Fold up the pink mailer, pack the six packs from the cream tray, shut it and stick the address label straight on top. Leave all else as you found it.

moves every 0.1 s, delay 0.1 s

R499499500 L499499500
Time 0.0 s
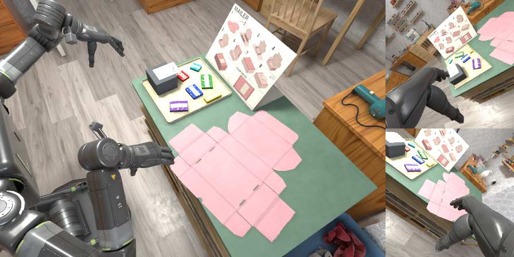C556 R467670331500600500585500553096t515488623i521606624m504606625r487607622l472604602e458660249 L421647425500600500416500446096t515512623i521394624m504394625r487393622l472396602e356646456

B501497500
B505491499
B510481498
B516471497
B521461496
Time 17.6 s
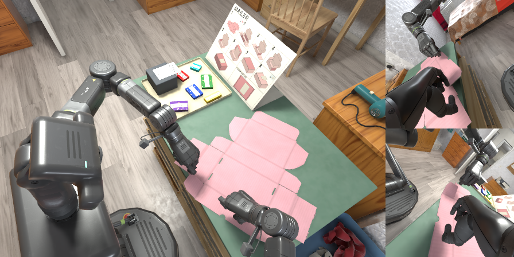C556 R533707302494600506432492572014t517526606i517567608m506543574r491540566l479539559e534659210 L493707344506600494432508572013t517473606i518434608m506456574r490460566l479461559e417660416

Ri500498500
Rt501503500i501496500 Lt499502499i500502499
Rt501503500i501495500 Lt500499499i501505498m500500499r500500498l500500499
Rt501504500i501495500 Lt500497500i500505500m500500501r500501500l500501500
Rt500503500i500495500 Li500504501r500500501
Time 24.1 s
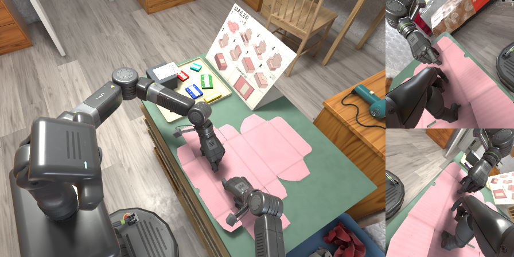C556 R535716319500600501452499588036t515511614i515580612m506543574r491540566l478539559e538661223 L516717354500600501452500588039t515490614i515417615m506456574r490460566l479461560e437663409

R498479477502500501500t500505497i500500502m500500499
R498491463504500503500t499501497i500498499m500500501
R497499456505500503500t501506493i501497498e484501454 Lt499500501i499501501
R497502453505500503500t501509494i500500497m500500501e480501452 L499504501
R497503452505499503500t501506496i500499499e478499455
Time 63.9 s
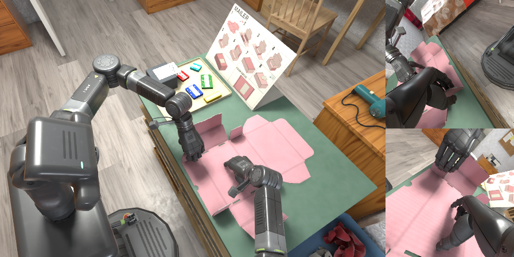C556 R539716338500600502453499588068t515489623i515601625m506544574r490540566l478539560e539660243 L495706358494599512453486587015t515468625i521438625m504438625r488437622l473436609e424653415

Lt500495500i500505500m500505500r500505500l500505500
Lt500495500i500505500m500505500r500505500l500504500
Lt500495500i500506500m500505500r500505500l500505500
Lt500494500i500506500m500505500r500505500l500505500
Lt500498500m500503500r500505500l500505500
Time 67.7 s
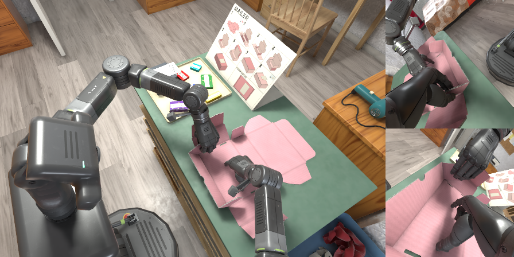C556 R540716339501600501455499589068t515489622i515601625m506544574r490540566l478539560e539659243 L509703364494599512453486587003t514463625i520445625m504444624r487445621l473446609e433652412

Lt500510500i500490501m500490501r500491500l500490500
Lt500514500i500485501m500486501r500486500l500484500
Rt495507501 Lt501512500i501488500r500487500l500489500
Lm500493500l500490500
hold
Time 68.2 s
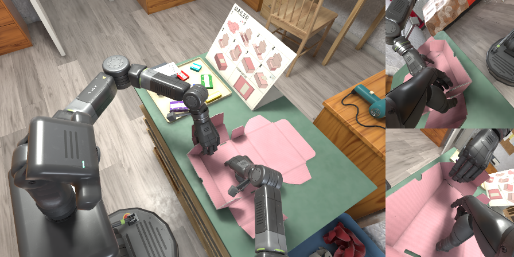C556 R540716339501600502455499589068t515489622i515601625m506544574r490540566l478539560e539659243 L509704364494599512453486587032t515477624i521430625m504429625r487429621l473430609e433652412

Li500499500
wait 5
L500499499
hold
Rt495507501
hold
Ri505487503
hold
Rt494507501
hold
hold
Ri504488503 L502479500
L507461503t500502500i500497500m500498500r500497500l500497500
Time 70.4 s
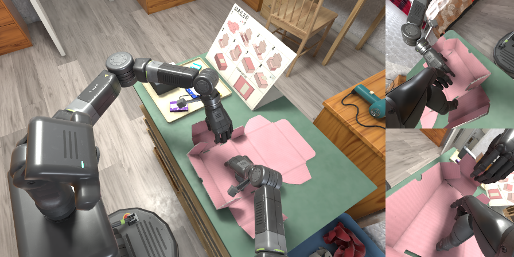C556 R540716339501600502455499589067t515489623i515600625m506544574r490540566l478539560e539659243 L520691370500599515453487587040t515480624i521426625m504426625r487425621l473423609e441646409

L555506530506502490500e532505479
L540516522505501492500
L525525514503501495500
L511534506
L504536502501500499500t500497500i500502500m500503500r500502500l500502500
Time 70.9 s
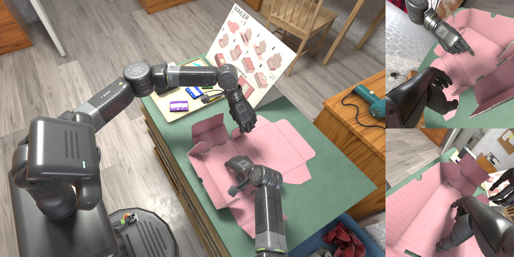C556 R540716339500600502455499589067t515489623i516600625m506544574r490540566l478539560e539659243 L547696385515596523454486588040t515480624i521426625m504426625r487425621l473423609e455650400

L500525500t500495500i500504500m500505500r500505500l500504500
Ri503489502 Li500504500m500505500l500504500
Lt500496500i500504500m500505500r500504500l500505500
Lt500497500i500504500m500505500r500504500l500505500
Lt500497500i500504500m500505500r500504500l500505500
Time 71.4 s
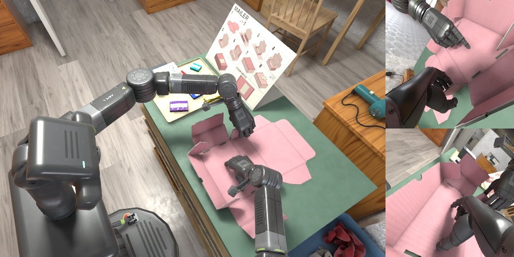C556 R540716339500600502455499589068t515489623i515600625m506544574r490540566l478539560e539659243 L548706386516596524454486587031t515476624i521429625m504430625r487429621l473427609e455655399

Ri503488503 Lt500497500i500504500m500505500r500504500l500505500
Lt500496500i500504500m500505500r500504500l500505500
Lt500496500i500504500m500505500r500504500l500505500
Lt500496500i500504500m500505500r500504500l500505500
Lt500496500i500504500m500505500r500504500l500505500
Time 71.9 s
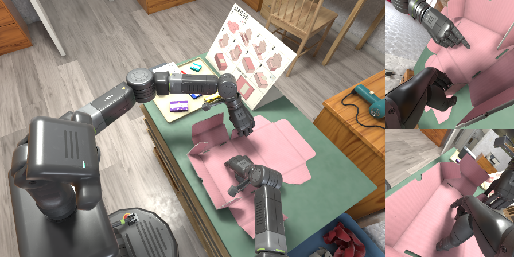C556 R540716339500600502455499589067t515489623i515600625m506544574r490540566l478539560e539659243 L548706386516596524454486587018t515470624i521436625m504439625r487436621l473436609e455655399

Lt500496500i500504500m500506500r500504500l500505500
Lt500496500i500504500m500506500r500504500l500505500
Lt500496500i500505500m500506500r500504500l500505500
Lt500496500i500505500r500504500l500505500
Lt499500500i500505500m501501499r500505500
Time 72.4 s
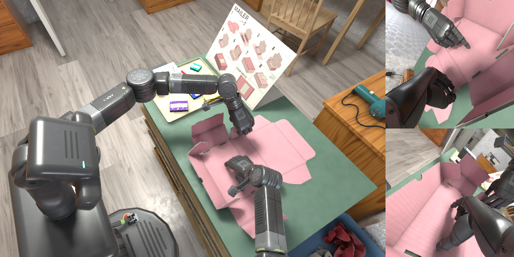C556 R540716339500600502455499589067t515489623i515600625m506544574r490540566l478539560e539659243 L548706386516596524454486587006t515465624i521442625m504447626r487442621l473443609e455655399

Li500505500r500505500
Lt500495498i500501499m501504498r500507500l500505500
Lt501488497i500503498m500505499r500506500
Lt502482494i499506497m500506498
Lt502483494i499508497m500507497r501503499
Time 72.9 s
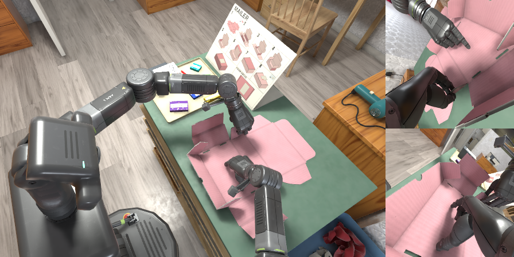C556 R540716339500600502455499589067t515489623i515600625m506544574r490540566l478539560e539659243 L548706386516596524454486587001t515463624i521447625m504448626r487451622l473450610e455655399

Lr501504498
hold
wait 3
L493495495
L485489490
L479488486e482490514
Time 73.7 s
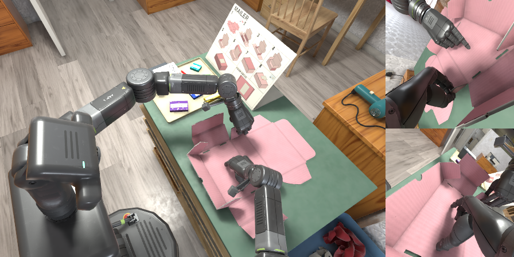C556 R540716339500600502455499589067t515489623i515600625m506544574r490540566l478539560e539659243 L547706385517596524454486588000t515462624i521448625m504448626r487451622l473451609e454655400

L478490485
L477494485
Ri500488502 L476498484
Ri499488502 L476504485
Rt496506501i498488502 L476510486t504483494i500505498m501504498r501502499
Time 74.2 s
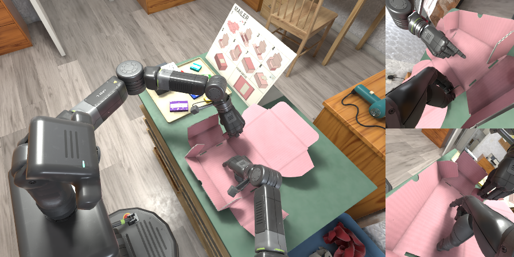C556 R539716339500600501454499589067t513490623i520601626m506544574r490540566l478539560e539660243 L538702380517595525453486587000t514463624i520449624m504450625r487452621l473451609e445652406

Rt497506501 L478516487
Ri497487502 L480521489
Ri497487502 L486522492e491506504
Rt498506501i496487502 L492519496e495504502
Rt499506501i496487502 L497514499
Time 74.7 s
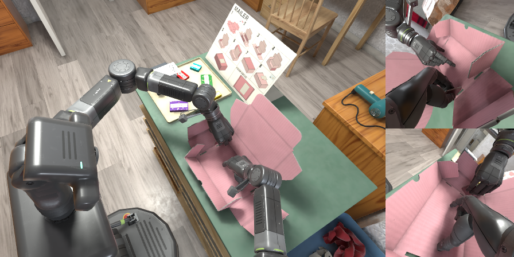C556 R538716339500600502453499588067t513490623i518601625m506544574r490540566l478539560e539660243 L527707373518595525454486587000t515462624i521448625m504450625r488452621l473451609e438654410

Rt500506501i496487502 L499510501
Ri496487502
Rt501506501
Rt502505501
Ri497487502
Rt503505501
hold
Rt504505501
Ri497487502
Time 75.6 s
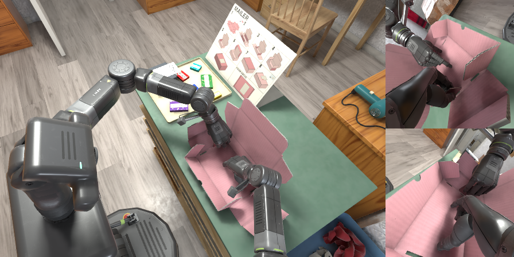C556 R538716339500600501452499588067t513491623i516601625m506544574r490540566l478539560e539660243 L526709373517595524454486588000t516462624i521448625m504450625r488452621l473451609e438655410

Ri496487502
Rt504504501 Lt503483494m500503500r500501500
Rt505504501
hold
Ri498487502
Rt506504501 Lt503485494m500505498r500502499
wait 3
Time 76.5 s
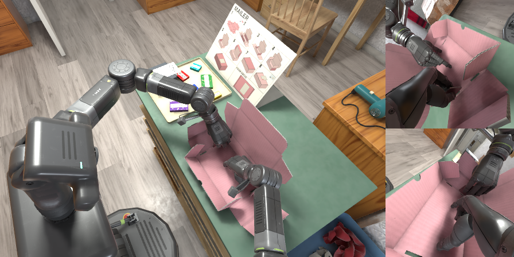C556 R539716339500600502452499588067t514490623i514600625m506544574r490540566l478539560e539660243 L526709373517595524454486588000t516461624i521447625m504449626r488452621l473451609e438655410

hold
Rt506505501
hold
R503509495i499488502
R503494495t507504501
R502473491
R501451486t501500501e503473484 Lt501485495
R499445477503500501500t496497500i501509499e501474473
R497459466507499504500t495494499i501516497e498489460
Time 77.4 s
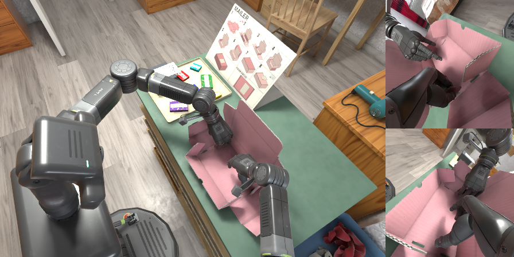C556 R540706336500600500453500588057t520494624i513589627m506544574r490540566l478539560e540654239 L527710373517596524454486588000t517461624i521447625m504450626r488453621l473451609e438655410

R497481454512499508500i502514497
R496502443518498511500
R496513437522498513500
R496518434524497514500
R496514448519498512500i500501500e471520449
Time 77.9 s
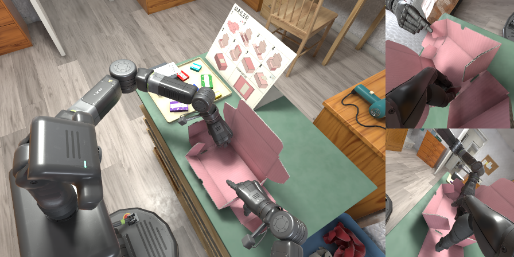C556 R537698309484595529453467582071t515488623i515605624m506544574r490540566l478539560e534660209 L527710373517595524454486587000t517461624i521447625m504450626r488452621l473451609e438655410

R498508473510499507500
R499502494
Lt500485494i499508496m500505497
R499501501500500500500
hold
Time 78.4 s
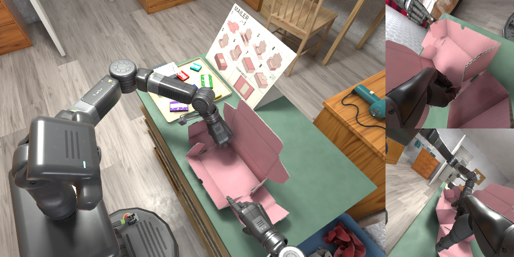C556 R537701299476588541455453576071t515488623i516604624m506544574r490540566l478539560e526665196 L527710373517596524454486587000t516461624i521447625m503450626r488453621l473451609e438655410

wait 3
R499500501
R499501501
hold
hold
Lt499486495i500508497
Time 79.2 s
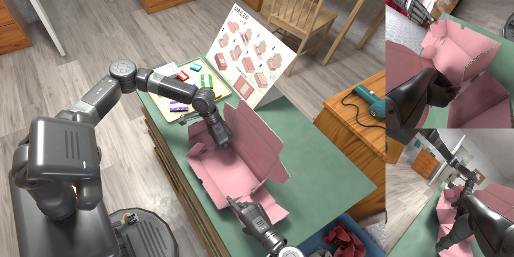C556 R537701300476588541455453576071t515488623i516604624m506544574r490540566l478539560e526665196 L527710373517596524454486587000t516461624i520446625m503450626r488453621l473451609e438655410

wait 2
Rt517508502i501506498m500500507r500500501
Rt547538497i504517492m499510532r499500516l500500504
Rt559569480i508531481m497553551r496526548l497508530
Rt537588460i509531478m498597528r493578547l487544544
Rt496581454i507524480m500596493r493598516l480575524
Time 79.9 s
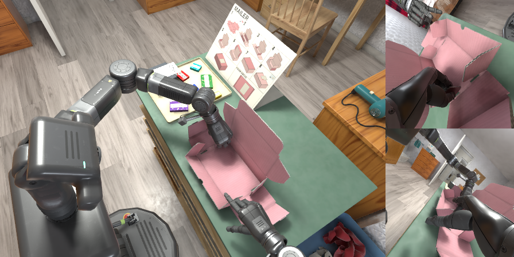C556 R537701300476588541455453576048t573536613i521626614m504573622r488549603l480541580e526665196 L527710373517596524454486587000t516461624i521446625m503450626r488453621l473451609e438655410

Rt478551469i504511488m501559474r496574487l482570498
Rt483522487m501520484r499530483l494538485
Rt491507495i501502497m500505495r500510491l501511492
Rt496503499r500506493l502506494
Ri500501499r500505495l501505494
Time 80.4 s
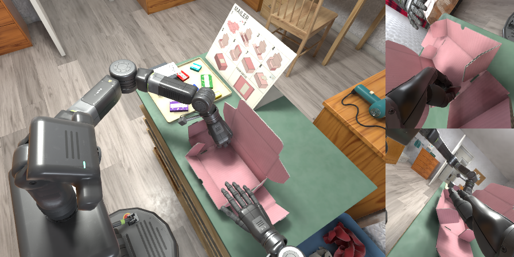C556 R537701300476588541455453576030t558603574i527643597m505653602r483641601l460618590e526665196 L527710373517596524454486587000t516461624i521446625m503450626r488453621l473451609e438655410

hold
hold
R499509502
R499520504500499500500
R500526506
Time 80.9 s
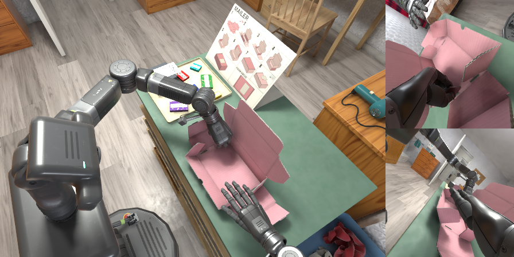C556 R537702300477588541455453576029t556604574i527643597m504653602r482645598l460622585e526666196 L527710373517596524454486587000t516461624i521446625m503450626r488453621l473451609e438655410

R500525505
R500521503
R500517502
R504510504500499500500e504503508
R508505506
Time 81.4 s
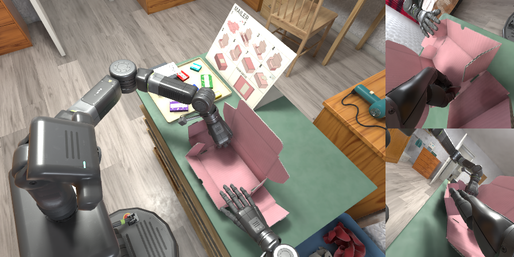C556 R537715302476588541455453575029t556604574i527643597m505654601r482645598l460622585e526671199 L527710373517596524454486587000t516461624i521446625m503450626r488453621l473451609e438655410

R510503508499498500500
R510504509499498500500
R511505509499498499500m500498503
R511505508499498499500
R511506508499498500500m500497504 Lt498486495
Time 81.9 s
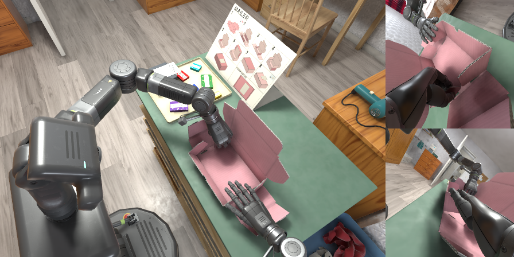C556 R542716306474588540453452574030t556604574i527644596m504655600r482645598l460622585e529673206 L527710373517596524454486587000t516461624i521446625m503450626r488453621l473451609e438655410

R511507508499498500500i500499502m500497503
R510507508499498499500i500498503m500497503
R510507508499498499500
R510508508499498499500i500495506m500501499
R509509507499498499500i500495506
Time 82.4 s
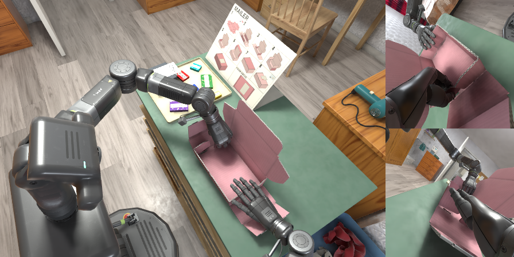C556 R548719310472588540450452572030t556604574i527646594m504652604r482645598l460622585e532675214 L527710373517596524454486587000t516461624i521447625m503450626r488453621l473451609e438655410

R505510504
R501512501i500496505l500499501
R499511499498500499500i500496505l499499501
R498510500i501495506
R496509503t499500500l498499502e502498503
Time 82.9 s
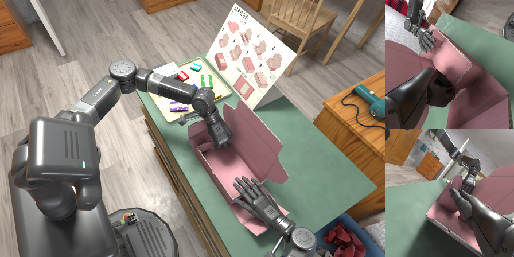C556 R551720312472587540449451571030t556604574i525646594m504653603r482645598l461624583e533677219 L527710373517596524454486587000t516461624i521447625m503450626r488453621l473451609e438655410

R495509505
R495509504i502494507
R496509503i503493507l498497503
Rl498496504
Ri502494507l497497504
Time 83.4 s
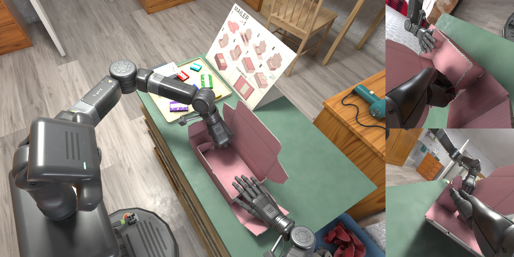C556 R550720313472587541449450570029t557603574i526643597m504653603r482645598l461625583e533677220 L527711373517596524454486587000t516461624i521446625m503450626r488453621l473451609e438655410

Ri502495506l497497504
Rt497501501
Rl498494506
Rl498495506 Lt498488495i500506498m501504498
Rt496501500 Lt499495498i500503499m501502499r500501500
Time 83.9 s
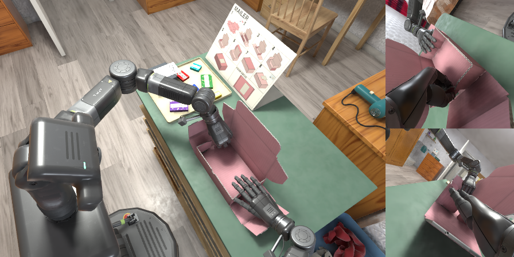C556 R550720313472586541448450569030t557603574i527643597m504653603r482645598l460623585e533677220 L527711373517596524454486587000t516461624i521446625m503450626r488453621l473451609e438655410

Rt497501500 Lt500501500i500499500m500499500r500499500
Rt496501500l498494506 Lt500501500l500499500
Rt495502500l498493507 Lt500501500i500498500m499498500r500498500l500497500
Lt500502500i500498500m500498500r500497500l500496500
Rl497497503 Lt500504500i500495500m500495500r500494500l500495500
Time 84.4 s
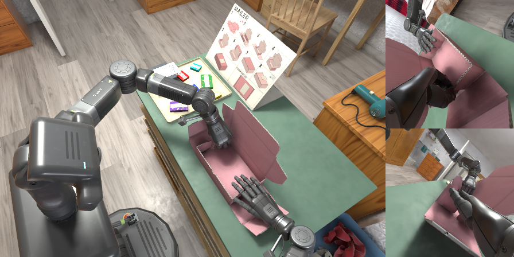C556 R550720314472586542448450569030t557603575i527643597m504653603r482645598l460621587e533677220 L527711373516596524454486587002t516463624i521444625m503448626r488451621l473449609e438655410

Rt495502500l497498502 Lt500510500i500490500m500487499r500486500l499486500
Lt500514500i500485500m501487499r500483501l499483500
Rl498497503 Lt500510500i500489500m501486500l500484500
Ri501496505 Lr500490501
Ll500495500
